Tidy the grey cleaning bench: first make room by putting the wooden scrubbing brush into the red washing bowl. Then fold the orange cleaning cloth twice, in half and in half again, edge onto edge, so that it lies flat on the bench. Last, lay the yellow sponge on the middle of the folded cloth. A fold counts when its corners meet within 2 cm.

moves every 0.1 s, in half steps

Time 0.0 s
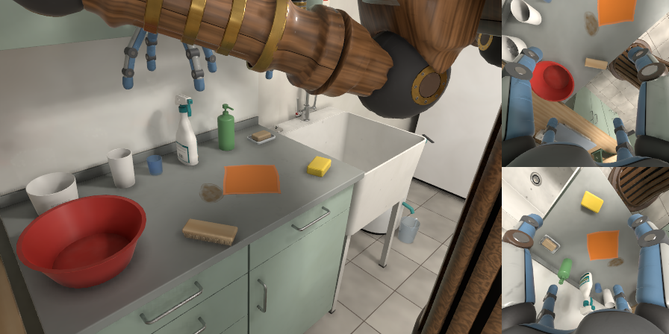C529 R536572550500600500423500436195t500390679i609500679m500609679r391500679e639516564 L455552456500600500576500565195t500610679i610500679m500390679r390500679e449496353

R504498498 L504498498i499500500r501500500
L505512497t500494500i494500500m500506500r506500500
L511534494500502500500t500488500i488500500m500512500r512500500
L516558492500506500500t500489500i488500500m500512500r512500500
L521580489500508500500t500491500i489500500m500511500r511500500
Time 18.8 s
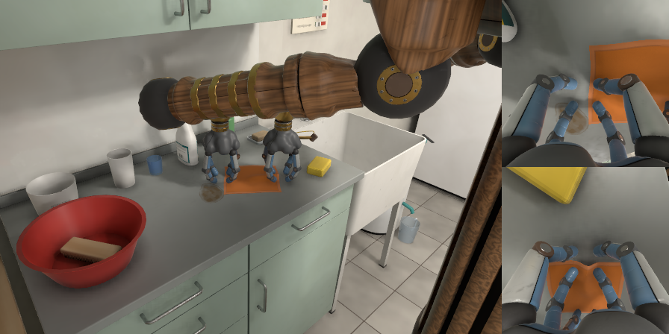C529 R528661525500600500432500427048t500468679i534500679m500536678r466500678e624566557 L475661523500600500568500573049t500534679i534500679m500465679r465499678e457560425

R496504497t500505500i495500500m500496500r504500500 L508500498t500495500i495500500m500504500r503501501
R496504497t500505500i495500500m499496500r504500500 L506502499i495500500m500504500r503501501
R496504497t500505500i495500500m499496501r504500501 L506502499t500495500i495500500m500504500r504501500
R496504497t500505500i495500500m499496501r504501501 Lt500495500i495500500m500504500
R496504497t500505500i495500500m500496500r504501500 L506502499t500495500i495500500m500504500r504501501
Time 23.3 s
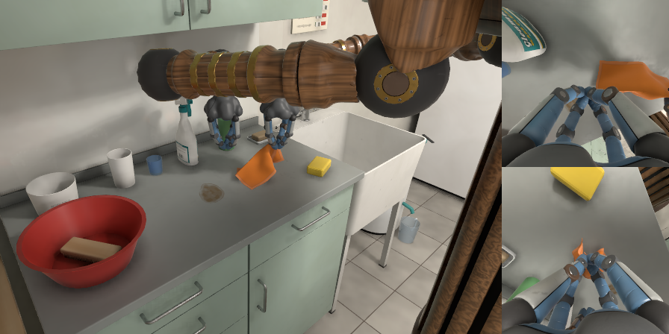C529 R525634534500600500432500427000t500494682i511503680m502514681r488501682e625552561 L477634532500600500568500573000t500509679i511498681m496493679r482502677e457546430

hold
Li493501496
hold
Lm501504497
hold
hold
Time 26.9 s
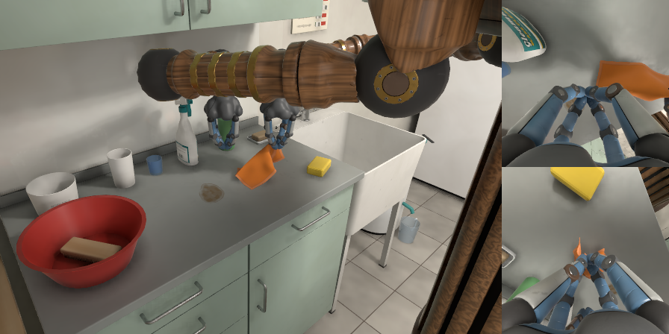C529 R525634534500600500432500427000t500494682i511503680m502514681r488501682e625552561 L477634532500600500568500573002t500512677i511499679m498490678r487502680e457546430

Lm501502498
hold
hold
hold
hold
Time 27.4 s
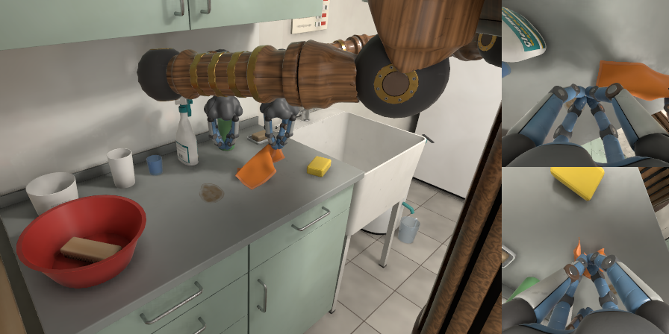C529 R525634534500600500432500427000t500494682i511503680m502514681r488501682e625552561 L477634532500600500568500573003t500512677i511499679m498489677r487502679e457546430

hold
hold
hold
hold
hold
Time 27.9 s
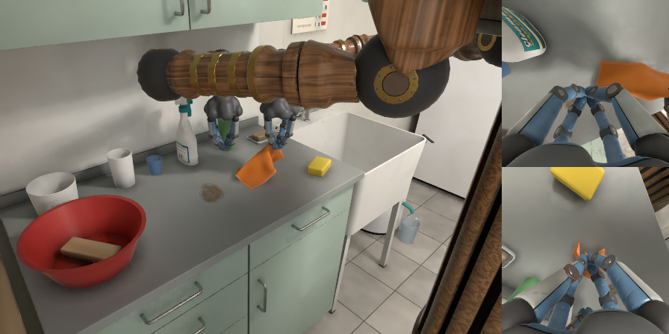C529 R525634534500600500432500427000t500494682i511503680m502514681r488501682e625552561 L477634532500600500568500573003t500512677i511499679m498489677r487502679e457546430

hold
hold
hold
hold
hold
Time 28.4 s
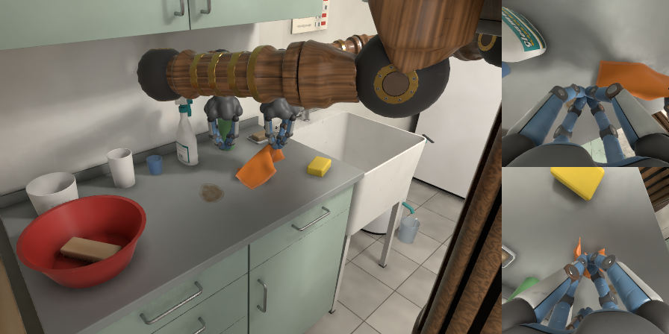C529 R525634534500600500432500427000t500494682i511503680m502514681r488501682e625552561 L477634532500600500568500573003t500512677i511499679m498489677r487502679e457546430

hold
hold
hold
hold
hold
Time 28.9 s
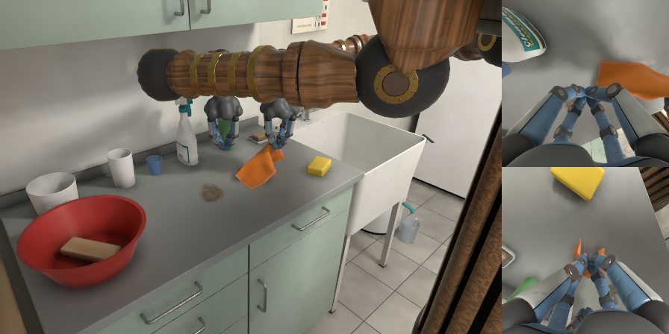C529 R525634534500600500432500427000t500494682i511503680m502514681r488501682e625552561 L477634532500600500568500573003t500512677i511499679m498489677r487502679e457546430

hold
hold
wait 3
Li497500498
hold
hold
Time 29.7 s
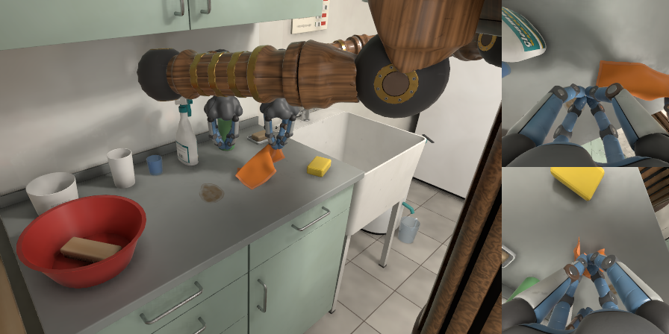C529 R525634534500600500432500427000t500494682i511503680m502514681r488501682e625552561 L477634532500600500568500573003t500512677i512499679m498489677r487502679e457546430

hold
hold
hold
hold
Li496500498
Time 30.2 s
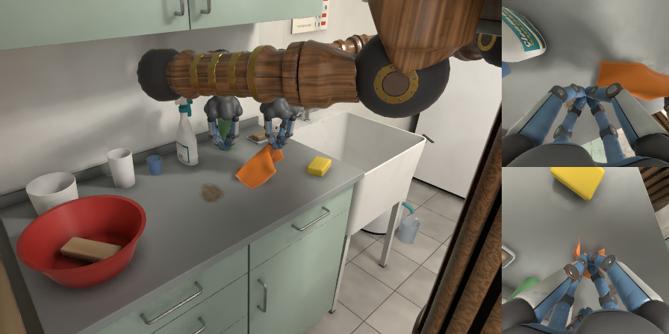C529 R525634534500600500432500427000t500494682i511503680m502514681r488501682e625552561 L477634532500600500568500573003t500512677i512499679m498489677r487502679e457546430

hold
hold
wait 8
L505506493500496500500t500501500i498500498m500501499r504500497
L509516486500492500500t500512502i511500501m500488502r492500500
L513522482500488500500t500522502i525500502m500470502r473500502
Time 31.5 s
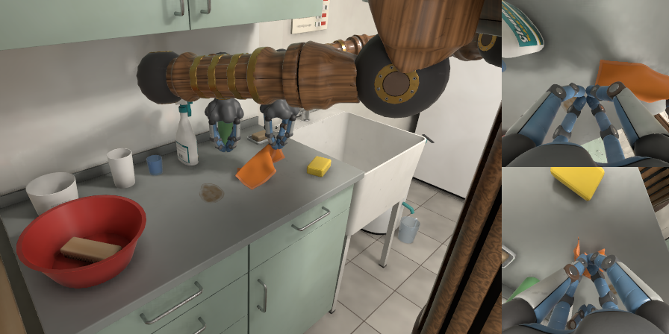C529 R525634534500600500432500427000t500494682i511503680m502514681r488501682e625552561 L479636530500600500565500576015t500519678i516499679m498484678r484502679e456547429

L517526480500486500500t500530501i535500501m501467501r470499500
L516528478500486500500t500521500i527501500m501474501r475499500
L516528478500486500500t500513500i515501499m501486500r487499499e500514496
L516528478500486500500t500505500m501495500
L517526480500488500500t500502500i501500500
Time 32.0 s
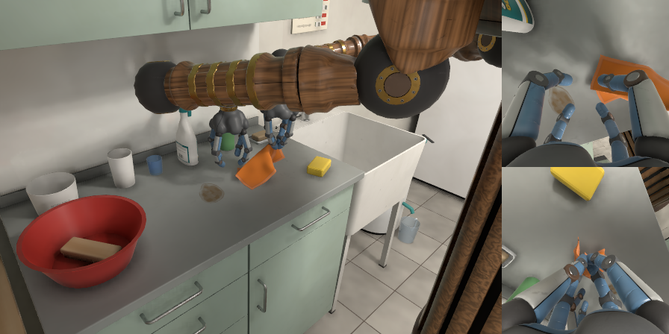C529 R525634534500600500432500427000t500494682i511503680m502514681r488501682e625552561 L483645525500600500554500584072t500546679i546500679m499454679r455501679e455552426

L514522484500490500500
L510514488500492500500i499500500m500501500e504526495
L511512490500494500500t500499500e512566489
L509514491500494500500e525610478
L507514487500494500500i499500500r501499500e530608480
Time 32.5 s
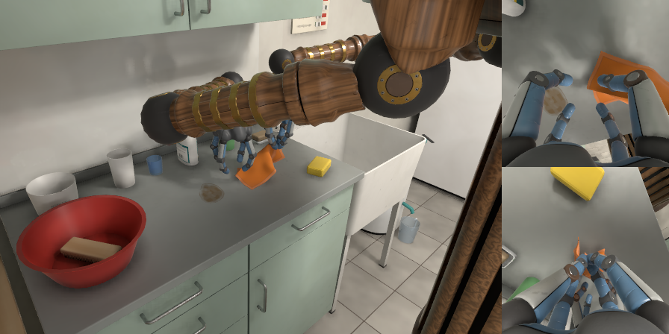C529 R525634534500600500432500427000t500494682i511503680m502514681r488501682e625552561 L485649522501600500547500588071t500545679i546500679m500455679r455501679e458567422

L507512487501494502500e527578486
L504508491501496502500e518542495
hold
R502498499
hold
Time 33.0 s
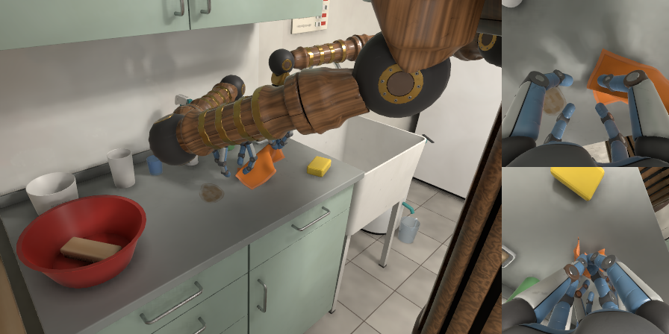C529 R525634534500600500432500427000t500494682i511503680m502514681r488501682e625552561 L486651521500600500545500589070t500545679i545500679m500455679r456500679e461577419

L502500499
L504514500500504500500
L510530502500508500500
L510534502500508500500
L508530503500508500500
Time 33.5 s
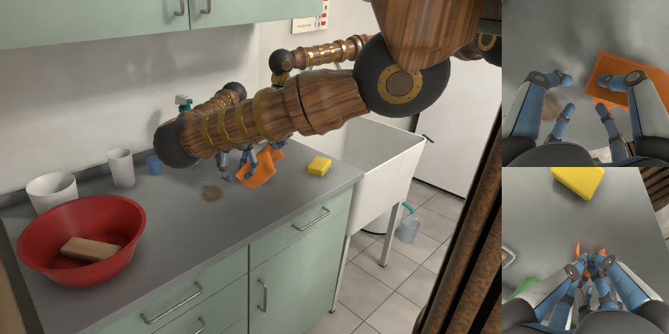C529 R525634534500600500432500427000t500494682i511503680m502514681r488501682e625552561 L487657521500600500550500587070t500545679i545500679m500455679r456500679e463580420

L504526500
L504522498
L501512497
hold
hold
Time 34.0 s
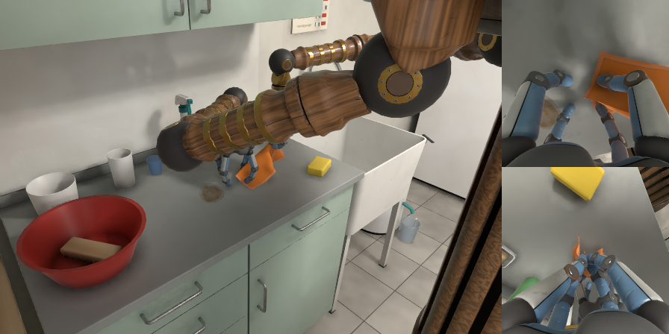C529 R525634534500600500432500427000t500494682i511503680m502514681r488501682e625551561 L488661522500600500551500586070t500545679i545500679m500455679r456500679e464582420

hold
L502502499t500495500i495500500m500504500r505500500
L504502500
L506502499t500495500i495501500m500504500r505500500
L506502499t500495500i495501500m500504500r505500500
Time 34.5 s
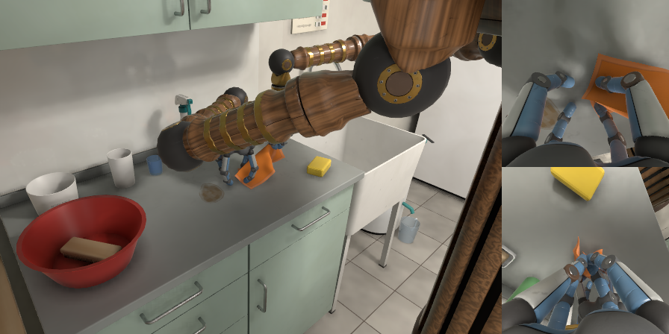C529 R525634534500600500432500427000t500494682i511503680m502514681r488501682e625552561 L488661522500600500551500586061t500539679i541500679m500459679r460500679e464582420

L506500499t500495500i495500500m500504500r505500500
L506500499t500495500i495500500m500504500r505500500
L506502499t500495500i495500500m500505500r505500500
L506502499t500495500i495500500r505500500
L506502499t500495500i495500500m500505500r505501500
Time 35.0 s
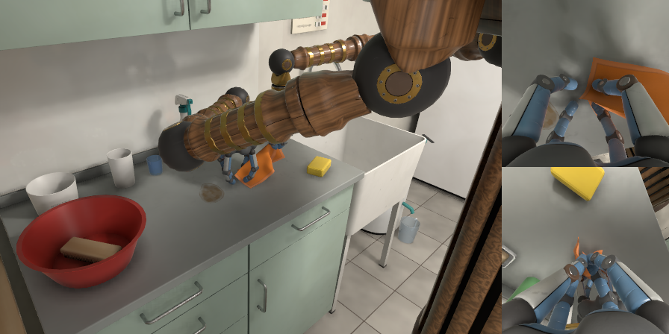C529 R525634534500600500432500427000t500494682i511503680m502514681r488501682e625552561 L489661522500600500551500586047t500531679i533499679m500465679r468499679e465582421

L506502499t500495500i495500500m500505500r505501500
L506502499t500495500i495501500m500505500r504501500
L506502499t500495500i495501500m500505500r504500500
L506502499t500495500i495501500m500505500r504500500
L506502499t500495500i495500500m500505500r504500500
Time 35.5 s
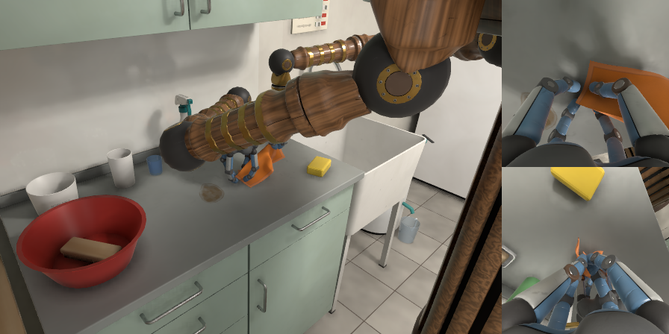C529 R525634534500600500432500427000t500494682i511503680m502514681r488501682e625552561 L491661523500600500551500586032t500523679i526500679m500472679r474499678e465583421

L504502500t500495500i495500500m500505500r504501500
L504504500t500495500i495500500m500505500r504501500
L506504499t500495500i495500500m500505500r504501500
L506502499t500495500i495500500m500505500r504500500
L506504499t500496500i495500500m500505500r504500500
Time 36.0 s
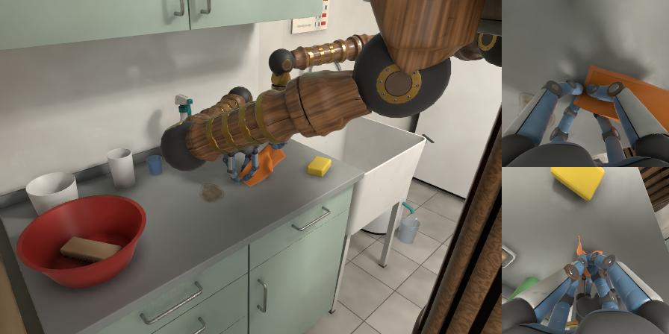C529 R525634534500600500432500427000t500494682i511503680m502514681r488501682e625552561 L492661523500600500551500586017t500516679i519500679m500479679r480499679e466583422

L506504499t500495500i495500500m500505500r504500500
L506504499t500495500i495500500m500505500r505501500
Lt500495500i495501500m500505500r505501500
Lt500495500i495501500m500505500r505501500
Lt500494500i494501500m500506500r501502500
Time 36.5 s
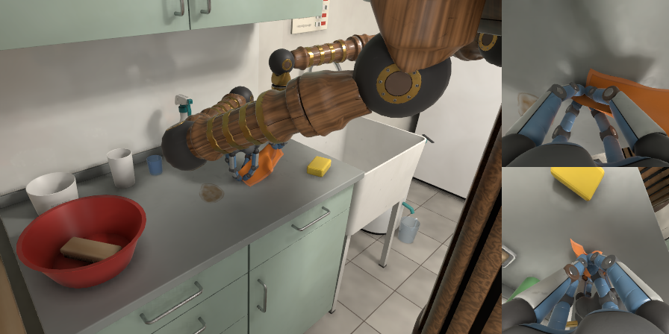C529 R525634534500600500432500427000t500494682i511503680m502514681r488501682e625552561 L493661524500600500551500586007t500511680i514500680m500484680r483498680e466583423

Lt500498499i493500499m500507499
L500504496i492500499m500508499
L495490496i490499500m500505498
L490472494t500493497i491498497m501508496r507502497
L486458494t500487494i485498490m501515491r514501493
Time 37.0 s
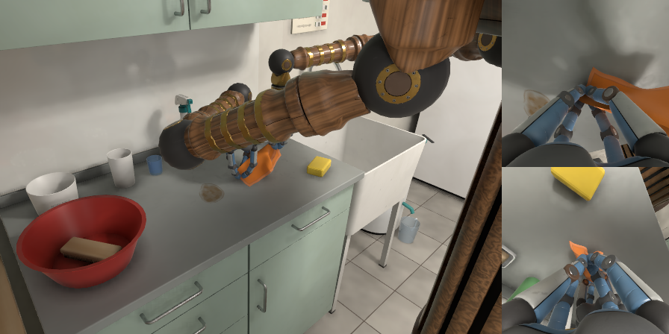C529 R525634534500600500432500427000t500494682i511503680m502514681r488501682e625552561 L491657523500600500551500586005t500511681i511501683m498486681r483499680e465582422

L485452497500502500500t500482491i478499483m502522486r521501488e488476504
L483452502500506500500t500482490i476499483m502523486r522502487e488468511
L480452509500508500500
L479454516500512500500
L477454521500516500500i477499484
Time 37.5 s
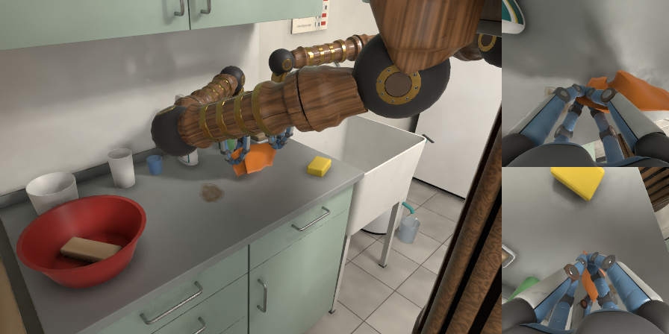C529 R525634534500600500432500427000t500494682i511503680m502514681r488501682e625552561 L485644526500600500558500581001t500509680i511501681m497488680r484497679e461574423

L478456523500516500500
L478456523500514500500
L482462521500514500500e501466527
L485470515501510502500
L492482506501506502500
